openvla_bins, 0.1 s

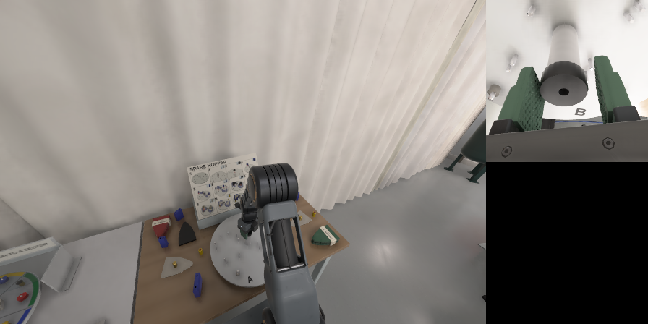R 27 339 791, 0 84 54, 72 -37 59, 49. Base. Camera 1643, 0 -84 -54

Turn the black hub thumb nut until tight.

128 128 128 128 92 105 132 128 128 128
